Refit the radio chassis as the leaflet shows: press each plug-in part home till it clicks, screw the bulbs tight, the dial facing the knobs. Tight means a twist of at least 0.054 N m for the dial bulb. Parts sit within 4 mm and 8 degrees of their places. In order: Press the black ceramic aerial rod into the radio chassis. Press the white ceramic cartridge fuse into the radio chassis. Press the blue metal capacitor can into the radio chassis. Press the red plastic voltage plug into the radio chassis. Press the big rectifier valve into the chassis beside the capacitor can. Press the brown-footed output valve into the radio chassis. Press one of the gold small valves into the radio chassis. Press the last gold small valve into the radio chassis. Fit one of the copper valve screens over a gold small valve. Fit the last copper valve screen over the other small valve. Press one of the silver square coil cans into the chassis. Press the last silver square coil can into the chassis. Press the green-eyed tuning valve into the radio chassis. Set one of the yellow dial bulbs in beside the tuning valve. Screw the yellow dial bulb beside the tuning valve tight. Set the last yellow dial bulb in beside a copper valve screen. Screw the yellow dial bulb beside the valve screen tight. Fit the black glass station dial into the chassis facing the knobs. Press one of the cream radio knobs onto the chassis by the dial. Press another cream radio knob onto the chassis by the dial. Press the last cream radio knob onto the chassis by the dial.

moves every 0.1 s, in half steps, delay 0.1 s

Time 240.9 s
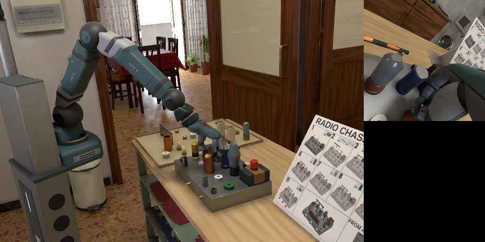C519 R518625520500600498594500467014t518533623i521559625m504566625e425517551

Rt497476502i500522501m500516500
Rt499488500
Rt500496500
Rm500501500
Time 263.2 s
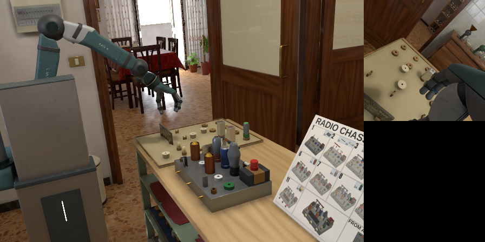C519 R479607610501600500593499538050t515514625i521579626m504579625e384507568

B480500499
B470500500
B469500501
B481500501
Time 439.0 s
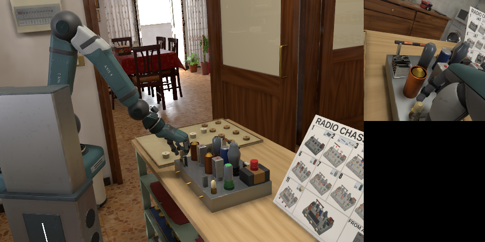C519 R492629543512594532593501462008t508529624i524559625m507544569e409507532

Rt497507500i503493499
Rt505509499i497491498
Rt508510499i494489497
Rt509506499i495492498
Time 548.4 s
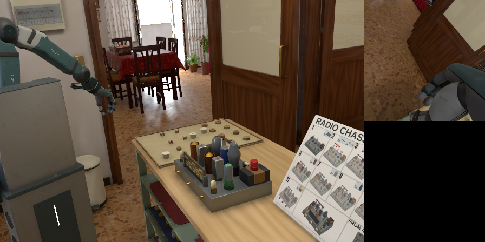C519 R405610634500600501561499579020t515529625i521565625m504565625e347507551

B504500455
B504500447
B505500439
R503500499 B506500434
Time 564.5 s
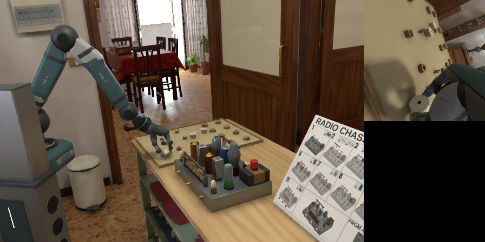C519 R474643577524592469580500560013t515528624i515567625m506545563e395518565

hold
R500502500
R500504500
R500504500
R498504501
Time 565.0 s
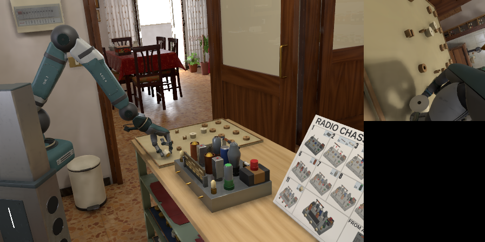C519 R474643577523592469580500560013t515528624i515567625m506545563e395518565

R500504500
hold
R500502500
hold
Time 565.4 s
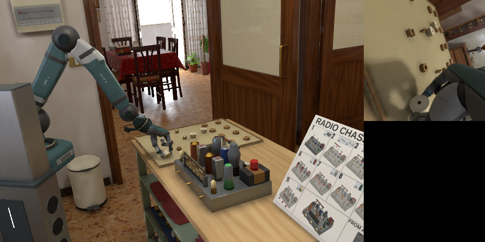C519 R474644577523592469580500560013t515528624i515567625m506545563e396519565

R500504500
R500504500
R500504500t502510498i502491498
hold
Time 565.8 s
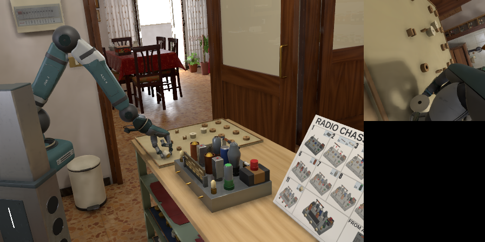C519 R474644577523592469580500560013t514528624i515567625m506545563e396519565

R500502500
R502504499
hold
hold
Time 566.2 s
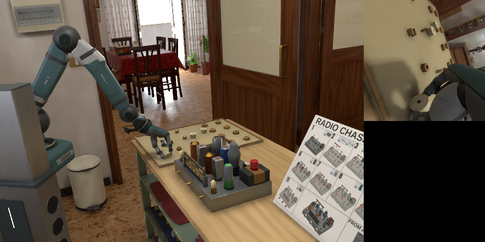C519 R474645577524592469580500560012t515529624i516567625m506545563e397519565

hold
R502500499503504503500
R502500499509510505500
R504500498514518507500
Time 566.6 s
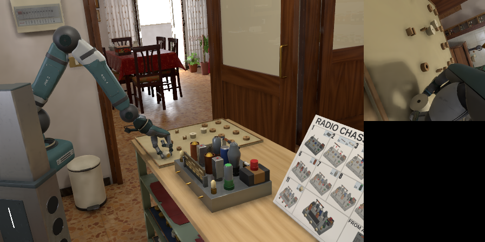C519 R474645577521593471582500557012t515529624i516567625m506545563e397519565

R504498498517522510500
R504498498517524510500
R501498497517524510500
R501500497518526508500
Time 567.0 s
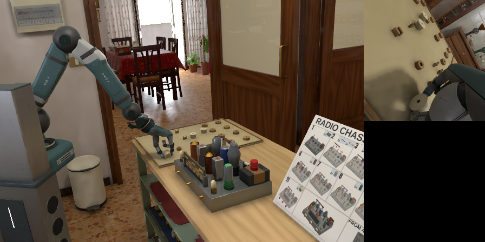C519 R474645577509598480591500542012t515529624i516567625m506545563e397519564

R501500497518526506500
R501500497518526506500
R503500497518526506500
R502500495519526505500
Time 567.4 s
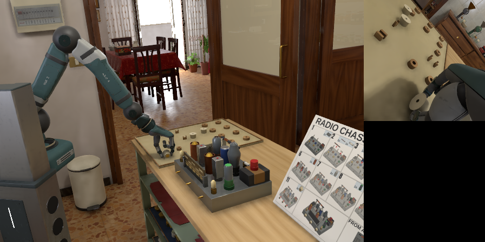C519 R474645577502600493597500523011t515529624i516567625m506545563e397519563

R500500496519526503500
R499500498518526501500
R499500498518526501500
R500500496520526500500
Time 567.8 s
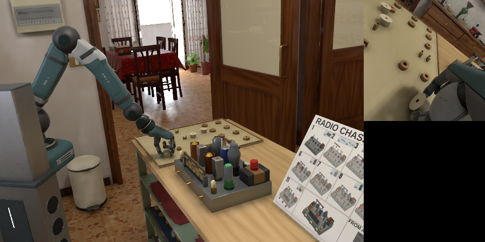C519 R474644576500600506600499503011t515529624i516567625m506545563e397519563

R500502496520526500500
R498502496519526499500
R497502497519524499500
R498500496516520498500
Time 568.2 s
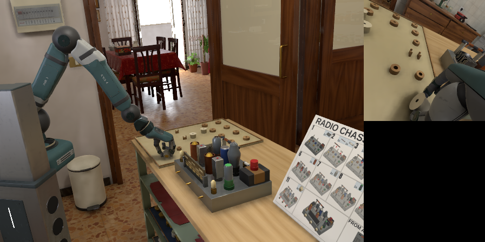C519 R474644576504598520599500484011t515529624i516567625m506545563e397519562

R498502496512514497500
R499502498506508498500
hold
hold
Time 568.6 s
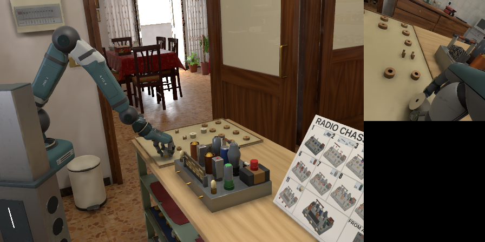C519 R474644576507597525597499477011t516529624i516567625m506545563e397519562

Rt501506499i500493499
Rt500502500i500498500
Rt500499500i500501500
Rt500497500i501503500
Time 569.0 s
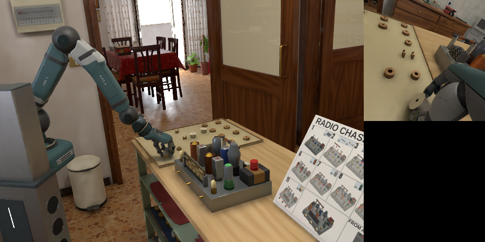C519 R474645576507597525597499477013t516528624i516568625m506545563e397519562

Rt500496500i501504500
Ri500503500
Rt500495500i500501500m500499503
Ri499501500m500499507
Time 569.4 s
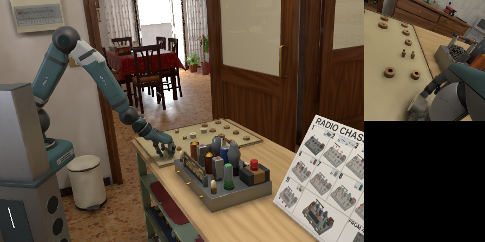C519 R474645576507597525597499477018t516524624i516571625m506545564e397519562

Rm500498507
Ri499501500m500500506
Rt500499500m500500505
hold
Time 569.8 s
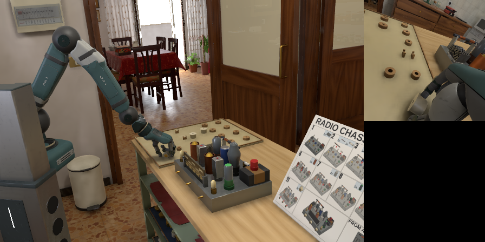C519 R474645576507597525597499477021t515522624i515572625m506543572e397519562

hold
R500498500500500496500
R501498502502500490500
R499500503503500486500
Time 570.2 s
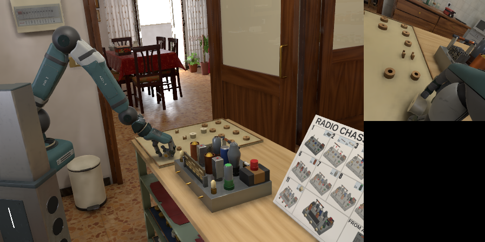C519 R474644576510596526597496477021t515521624i515572625m506543574e397519562

R497500503502500484500
R496500502502500484500
R496500502502500484500
R496500502503500486500
